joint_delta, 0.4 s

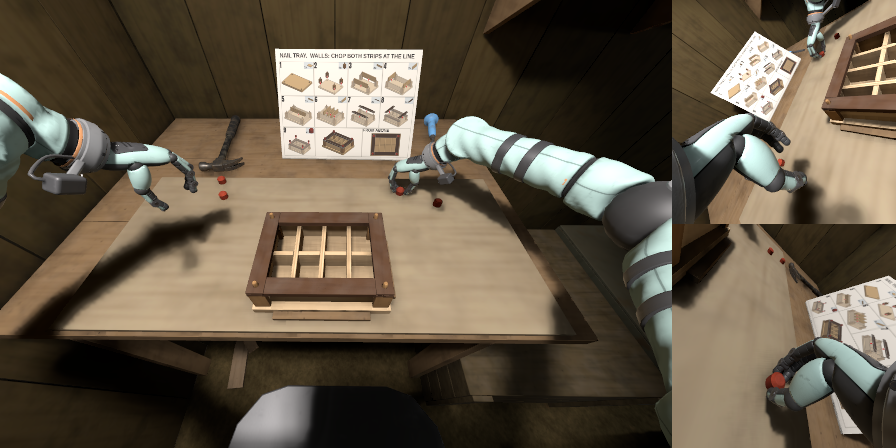R joints 82 53 -75 68 126 -56 -20, 634 -171 27, 1 0 -100, 52 85 0, 15, tips 12 24 104, 20 52 105, 6 51 105. L joints 40 68 3 124 118 -114 55, 444 279 183, 0 0 -100, -86 50 0, 40, tips 13 -13 105, 18 -66 106, 3 -65 105. Torso joints 223. Base. Head 1 42. Camera 154 1 461, 63 1 -77, 1 -100 0

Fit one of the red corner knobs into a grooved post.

R540525481534524482521485t501508498i499496499m500498499 L500501501501502500501500t500500500 B500500500 E500500
